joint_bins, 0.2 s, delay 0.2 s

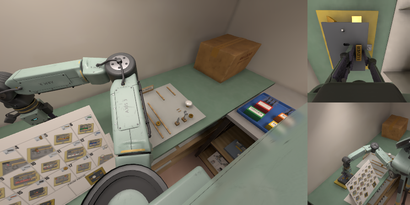R joints 25 107 -90 100 -74 87 -16, 680 225 78, 0 -1 -100, -100 -1 0, 27. Torso joints 613. Base. Head -30 48. Camera 224 -39 541, 58 -34 -74, -50 -87 0

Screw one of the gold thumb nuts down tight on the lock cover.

129 130 131 127 130 130 127 57 128 128 128 128 128 128
